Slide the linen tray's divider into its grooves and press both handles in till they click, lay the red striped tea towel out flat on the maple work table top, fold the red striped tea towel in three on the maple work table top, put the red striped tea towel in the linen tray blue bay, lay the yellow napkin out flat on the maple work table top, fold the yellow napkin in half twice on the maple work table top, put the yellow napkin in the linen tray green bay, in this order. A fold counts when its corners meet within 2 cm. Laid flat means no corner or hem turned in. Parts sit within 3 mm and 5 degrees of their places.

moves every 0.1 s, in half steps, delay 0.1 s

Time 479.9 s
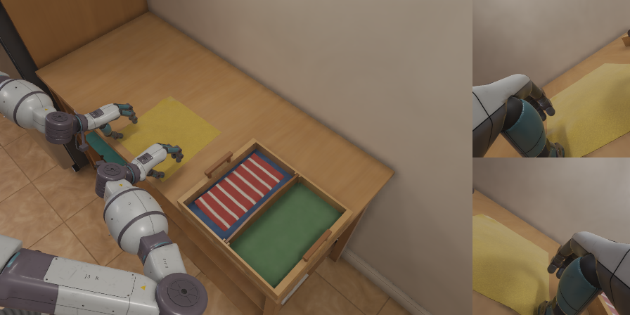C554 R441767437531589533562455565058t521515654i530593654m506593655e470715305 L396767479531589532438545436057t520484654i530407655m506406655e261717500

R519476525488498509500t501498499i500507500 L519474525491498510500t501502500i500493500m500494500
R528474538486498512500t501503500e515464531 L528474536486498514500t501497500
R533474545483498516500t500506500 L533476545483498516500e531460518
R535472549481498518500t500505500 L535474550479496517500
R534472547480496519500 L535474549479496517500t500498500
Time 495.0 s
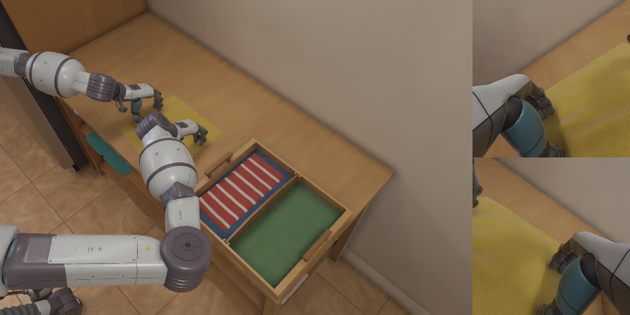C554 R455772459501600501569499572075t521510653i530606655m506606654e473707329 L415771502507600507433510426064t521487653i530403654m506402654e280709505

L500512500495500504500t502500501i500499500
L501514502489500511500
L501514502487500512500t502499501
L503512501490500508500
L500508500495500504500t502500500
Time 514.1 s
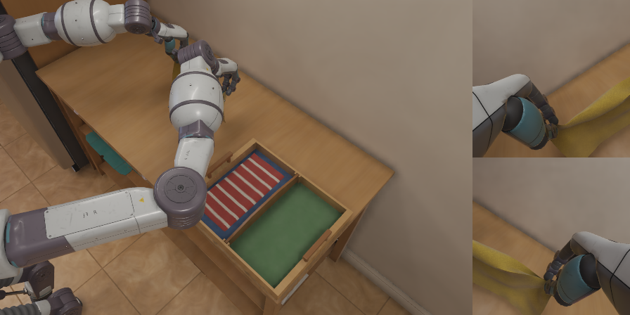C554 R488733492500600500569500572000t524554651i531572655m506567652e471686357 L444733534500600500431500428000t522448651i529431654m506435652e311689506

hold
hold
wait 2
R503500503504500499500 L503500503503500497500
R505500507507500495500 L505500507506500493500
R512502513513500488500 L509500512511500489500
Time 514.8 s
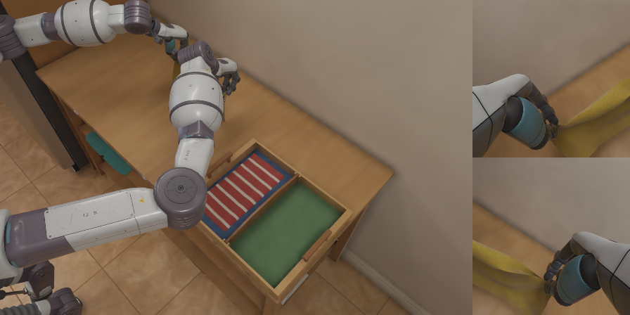C554 R488733492501600502569498572000t524554651i531572655m506567652e471687356 L444733534502600502431503428000t522448651i529431654m506435652e310690506

R516502517517500483500 L515500516517502484500
R520502518520500481500 L518500519520500481500
R518502519522500480500 L521502520522500478500e485516500
R521502520522500478500 L522502522522500478500
R519504520522500478500 L519504520523500478500
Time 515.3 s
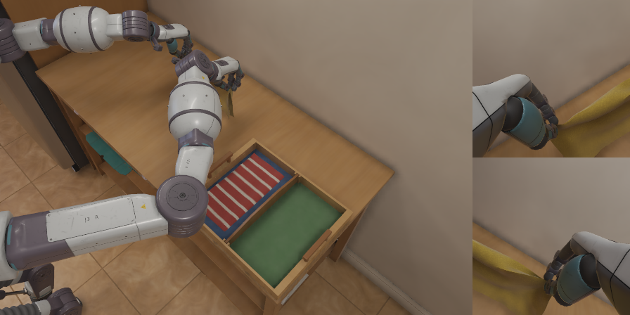C554 R493733497515597516568478570000t524555651i531572655m506567652e471690354 L449733539516597516433522430000t522448651i529431654m506435652e307693506

R519504520522500478500 L517506521522500478500
R519506520523500478500 L517506521522500478500
R516506519523500478500e500530489 L516506517524500480500
R513510512524500480500 L513514512524500480500e487538494
R509514507524500480500 L507518508523500478500
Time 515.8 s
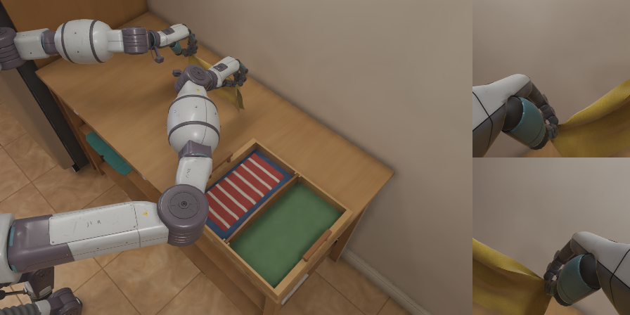C554 R498734503533588533561453564000t524555651i531572655m506567652e471697352 L454733545532588534439547436000t522448651i529431654m506435652e305700505

R506514504523500478500 L505516507523500478500
R501524504520500479500 L503526501522500478500
R501520504520500481500 L503524501520500481500
R501516504516500485500 L503520501516500485500
R501514502511500489500 L503512501511500489500
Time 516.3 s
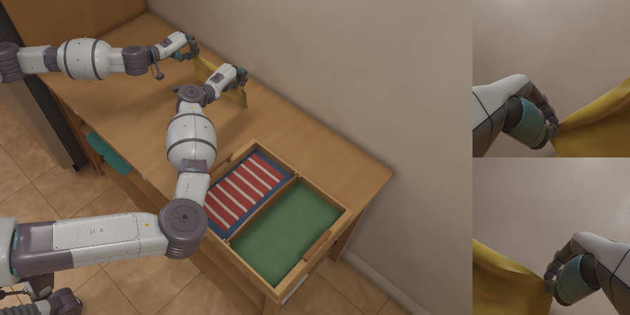C554 R500737505547574549551432553000t524555651i531572655m506567652e468710348 L456738547547573549449568447000t522448651i529431654m506435652e301714502

L502506499
hold
R500500500502500499500
hold
hold
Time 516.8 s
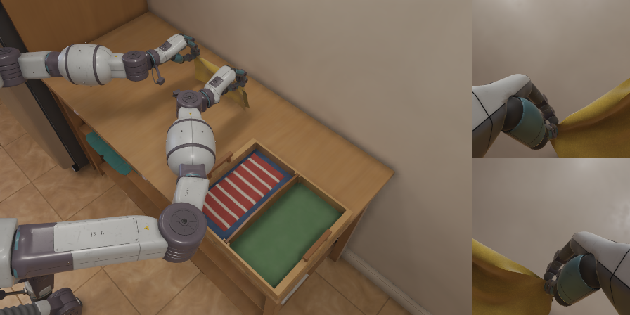C554 R500738505549571551549430551000t524555651i531572655m506567652e468712348 L456738547549571551451570449000t522448651i529431654m506435652e301716501

hold
hold
hold
R500498500
hold
hold
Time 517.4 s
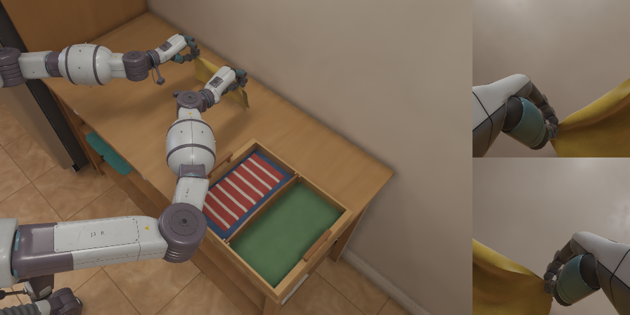C554 R500738505549571551549430551000t524555651i531572655m506567652e468712348 L456738547549571551451570449000t522448651i529431654m506435652e301716501

hold
R499504496 L497504497
R494510491 L493510494e494500502
R488518486 L487518488
R484522481 L482520481
R477522475e503508480 L477522475
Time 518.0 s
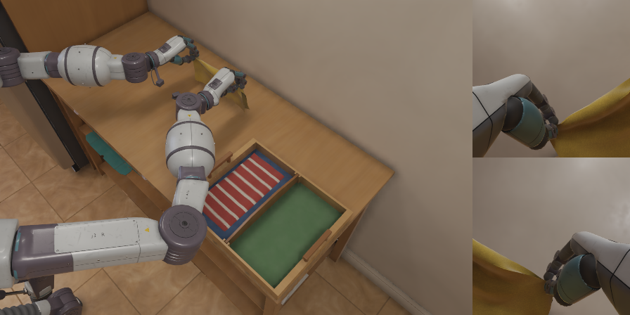C554 R499740503549571551549430551000t524555651i531572655m506567652e468713346 L455740546549571551451571449000t522448651i529431654m506435652e299716501

R472522473 L474518474
R471518471 L473516470
R473516470 L473514470e474508500
R473512470 L475514469
R469512471 L473514470
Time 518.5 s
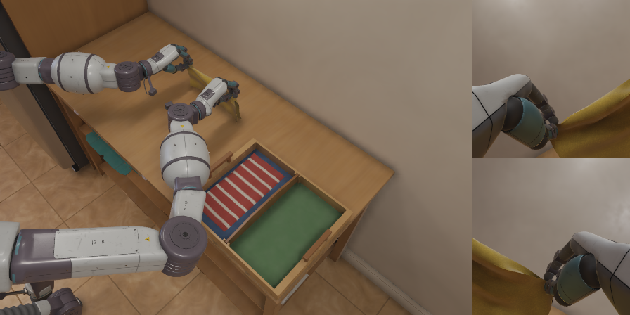C554 R492744497549571551549429551000t524555651i531572655m506567652e468716340 L449744539549571551451571449000t522448651i529431654m506435652e293720500

R471512471e501506476 L471514471
R471510471 L472510473
R471512471 L471512471
R470518469 L472516468e474506500
R473514470e502506478 L473514470
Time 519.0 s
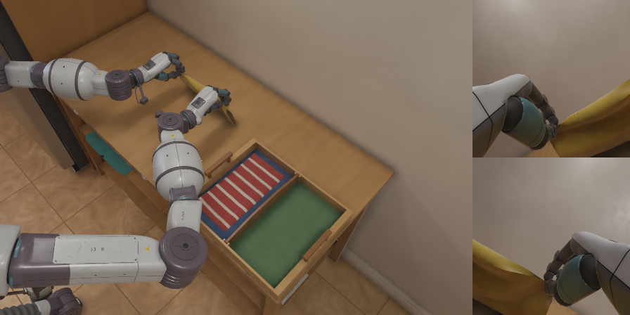C554 R485747489549571551549429551000t524555651i531572655m506567652e468719334 L441748531549571551451570449000t522448651i529431654m506435652e286722500

R474514472 L473514470
R472514473 L470516469
R471518471 L471516471
R471516471e500506478 L473516470e477508496
R473516470 L473518470
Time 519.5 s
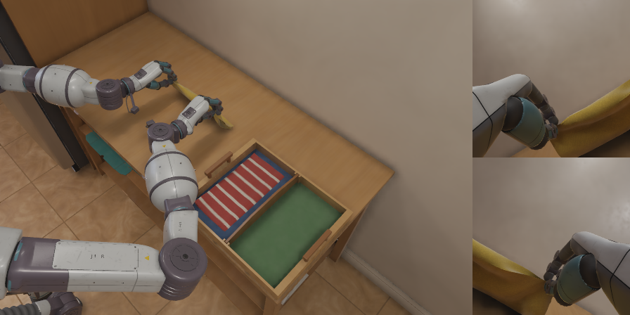C554 R477751481549571551549429551000t524555651i531572655m506567652e468722327 L433751523549571551451571449000t522448651i529431654m506435652e278725499

R475518469 L471518471
R474520472 L473518470
R476520473 L474518472e479506496
R475520476 L477518475
R481516480 L482516481
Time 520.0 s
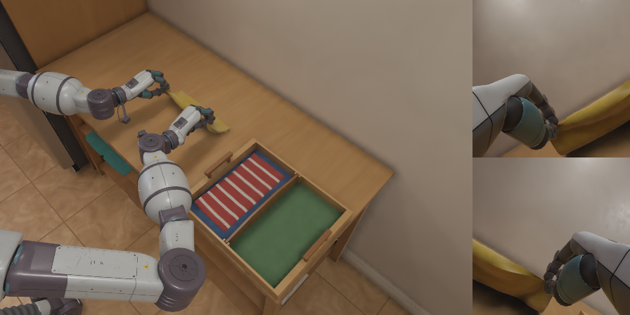C554 R471755474549571551549429551000t524555651i531572655m506567652e467724323 L427755516549571551451571449000t522448651i529431654m506435652e274727498

R488510486e501500491 L488512487
L494506496
hold
R500500500
hold
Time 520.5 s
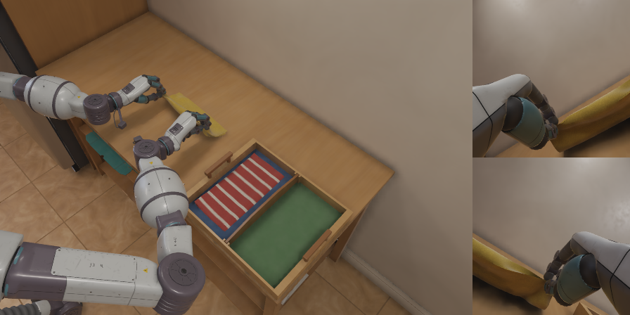C554 R468758471549571551549429551000t524555651i531572655m506567652e467725321 L424758513549571551451570449000t522448651i529431654m506435652e272728497

hold
hold
hold
R497502497 L496502495
R493506492 L493506492
R486512486 L486510486
